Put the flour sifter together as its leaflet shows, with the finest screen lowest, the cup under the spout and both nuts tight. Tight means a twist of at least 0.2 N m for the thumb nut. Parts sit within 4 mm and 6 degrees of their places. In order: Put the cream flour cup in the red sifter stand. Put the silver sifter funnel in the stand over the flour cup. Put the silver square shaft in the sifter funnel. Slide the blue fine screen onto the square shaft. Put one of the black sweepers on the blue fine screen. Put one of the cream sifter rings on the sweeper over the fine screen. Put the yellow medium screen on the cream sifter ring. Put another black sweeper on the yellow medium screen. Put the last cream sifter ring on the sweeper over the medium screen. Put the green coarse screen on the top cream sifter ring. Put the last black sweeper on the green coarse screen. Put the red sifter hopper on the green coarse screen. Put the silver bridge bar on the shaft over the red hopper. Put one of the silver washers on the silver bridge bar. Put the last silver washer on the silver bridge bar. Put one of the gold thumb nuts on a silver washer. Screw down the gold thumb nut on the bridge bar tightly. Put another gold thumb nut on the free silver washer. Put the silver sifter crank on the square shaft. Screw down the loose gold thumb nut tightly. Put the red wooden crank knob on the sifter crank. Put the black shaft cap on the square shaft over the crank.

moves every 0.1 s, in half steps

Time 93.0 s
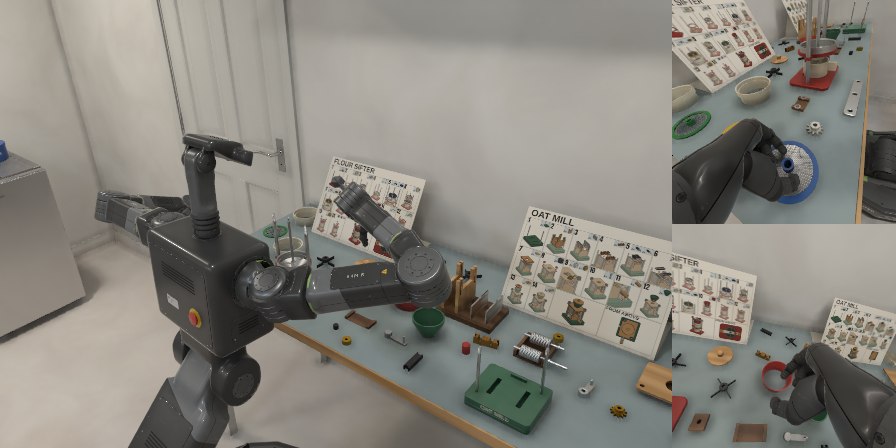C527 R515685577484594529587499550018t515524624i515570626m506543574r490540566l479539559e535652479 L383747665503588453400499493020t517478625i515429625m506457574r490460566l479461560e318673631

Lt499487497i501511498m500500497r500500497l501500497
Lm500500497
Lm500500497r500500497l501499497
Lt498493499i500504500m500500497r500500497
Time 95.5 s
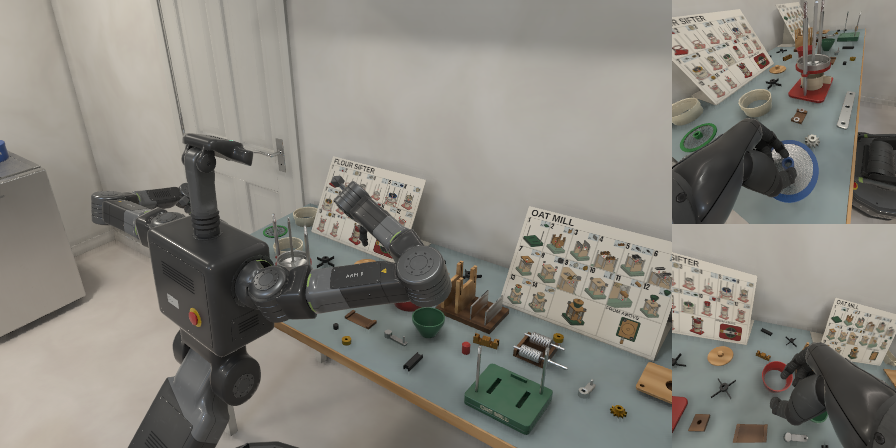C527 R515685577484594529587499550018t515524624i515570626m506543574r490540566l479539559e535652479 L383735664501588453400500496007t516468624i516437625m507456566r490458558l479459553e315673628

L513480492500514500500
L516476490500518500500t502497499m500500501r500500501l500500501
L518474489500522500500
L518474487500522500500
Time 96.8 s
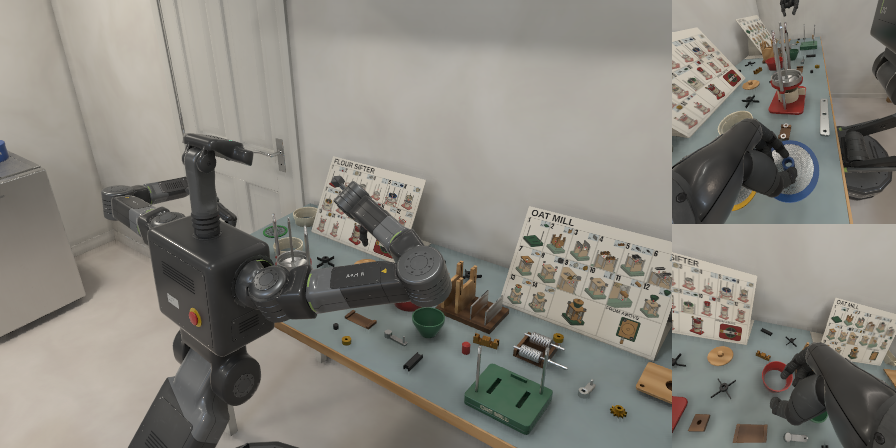C527 R515685577484594529587499550018t515524624i515570626m506543574r490540566l479539559e535652479 L389726660489589455403500524007t518468624i516437625m507456567r490458559l478459554e321672635

L507476493500504502500
L514460488500506500500
L519448485500508500500
L523438483500510500500
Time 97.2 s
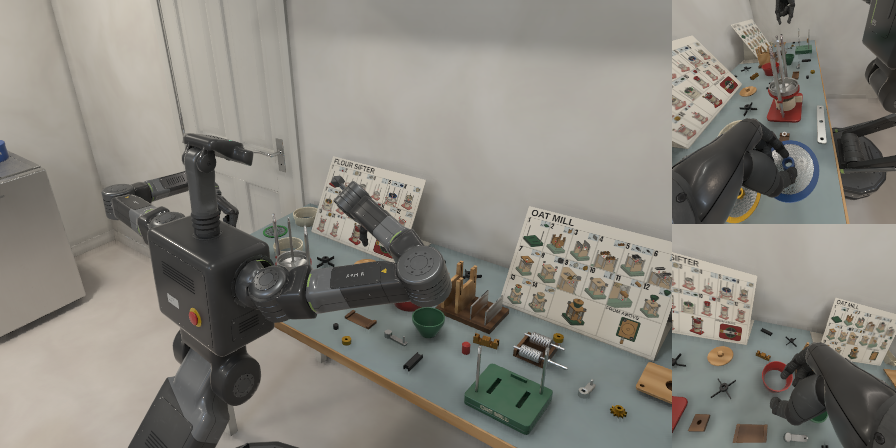C527 R515685577484594529587499550018t515524624i515570626m506543574r490540566l479539559e535652479 L392717658486588456404499529007t518468624i516437625m507456567r490458559l478459554e322671636

L527430482500512500500
L529426482500512500500
L529426480500512500500e522482518
Re502506500 L527426480500512500500
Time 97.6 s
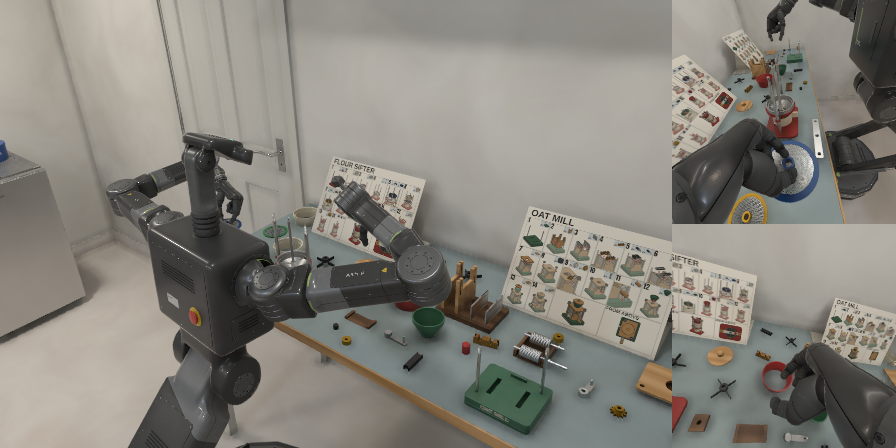C527 R515685577484594529587499550018t515524624i515570626m506543574r490540566l479539559e535652479 L397702655483589457407500537007t518468624i516437625m507456567r490458559l478459554e326669639

L525428480500512500500e525480518
Re502508500 L525430480500512502500t500497500i500504499
L529426480500512500500e529470519
Re502508500 L534442479498512502500
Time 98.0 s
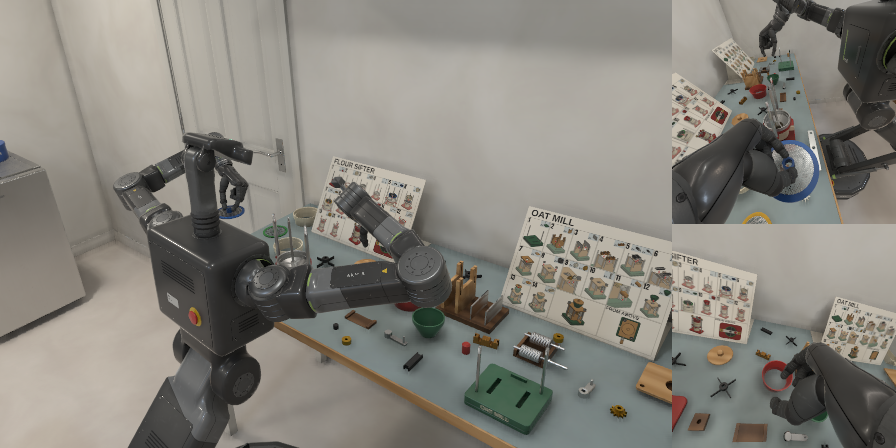C527 R515685577484594529587499550018t515524624i515570626m506543574r490540566l479539559e536653479 L403688651479589459411499545007t518469624i515438624m507456567r490458559l478459554e331666643

L540446476498514500500e537466520
Re502512500 L553472470498514502500t500496499
L566476466498516498500t500497499e549466522
Re502512500 L570494465498516500500t500496499
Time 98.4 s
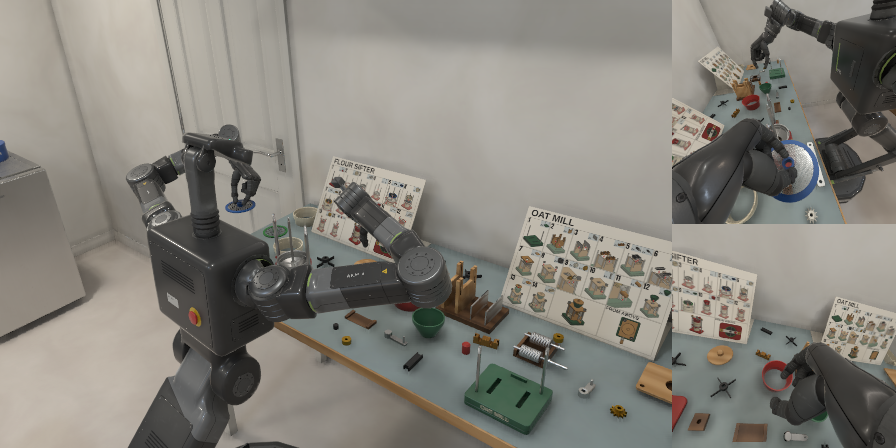C527 R515685577484594529587499550018t515524624i515570626m506543574r490540566l479539559e536653479 L414682646474588460416500554007t517469624i515438624m507456567r490458559l478459554e341662648

L570484465498516498500t500495499i500505499m500500499r500500499l500500499e556466519
L568494464498514500500t501494499i501506499m500500498r500499498
L570484465500514498500t501493498i501508498l500499498
L570494465498516500500t501495498i501506498m500499498r500499498
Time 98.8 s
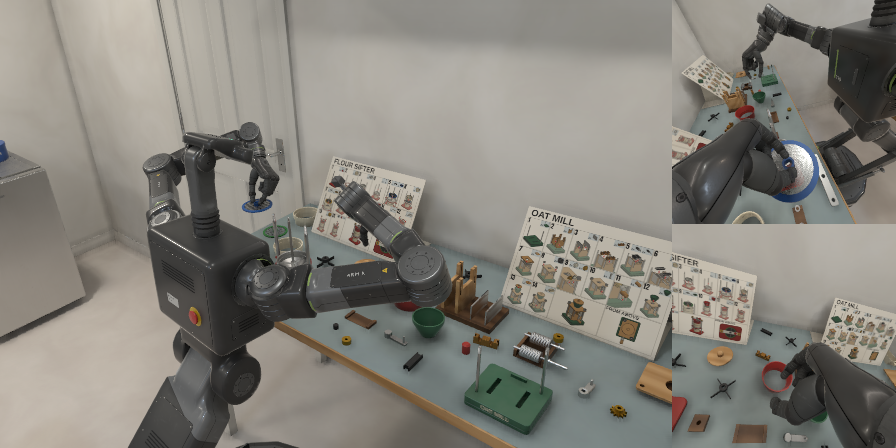C527 R515685577484594529587499550018t515524624i515570626m506543574r490540566l479539559e536652479 L429680639470588463423500563006t517468624i515438625m507456565r490458558l478459553e353656653

L568492464498514498500t500498499i500503499m500500499r500500499
L567496460498510498500m500500501r500500501l501500501e562484508
L563500457t500496499r500501501l501501501
L558502454500502500500t500496499m500500502r500501502
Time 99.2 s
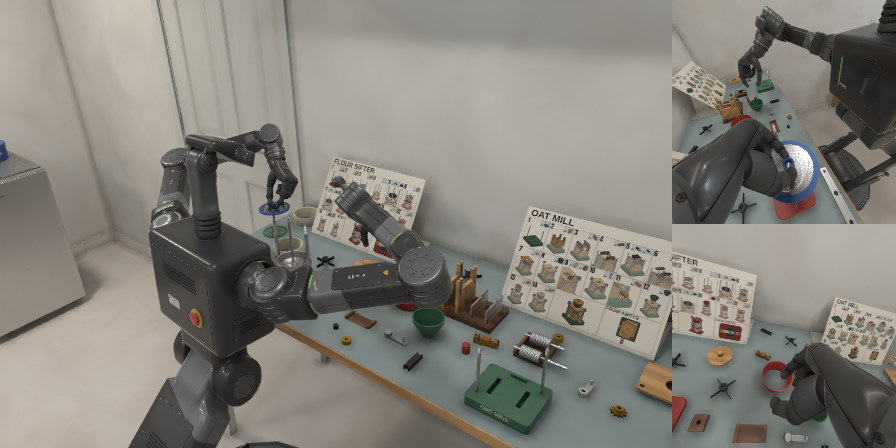C527 R515685577484594529587499550018t515524624i515570626m506543574r490540566l479539559e536653479 L443680631468588464427502568007t517469624i515438625m507456565r490458558l479459553e367653655

L552502456l500501501
L543506460
L533508469
L522508479e516494499
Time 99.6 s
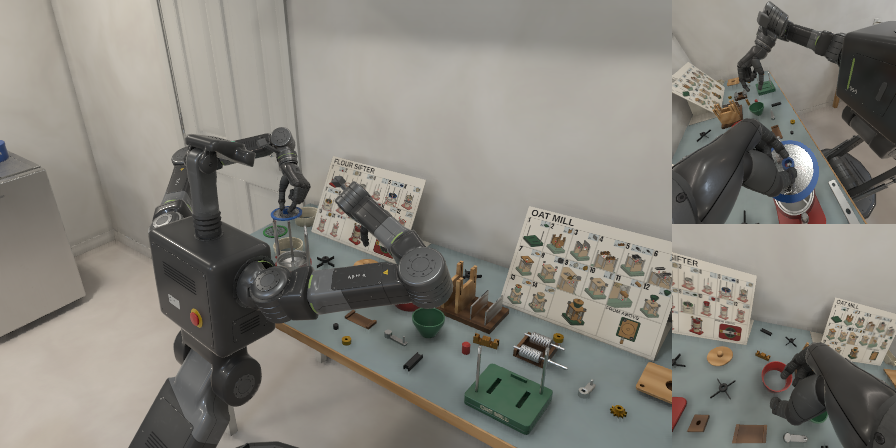C527 R515685577484594529587499550018t515524624i515570626m506543574r490540566l479539559e536653479 L452681624468588464427501569007t517469624i515438625m507456566r490459559l478460554e376652656

L512506486
L503502492
hold
hold
hold
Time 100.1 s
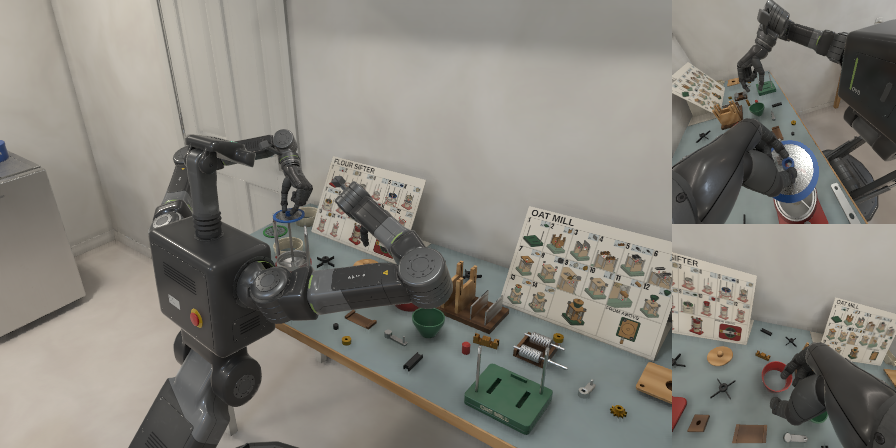C527 R515685577484594529587499550018t515524624i515570626m506543574r490540566l479539559e536653479 L453682623468588464427502568007t517469624i515438625m507456566r490459559l478460554e377651655

hold
hold
L494498499
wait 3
L498500498502500500500
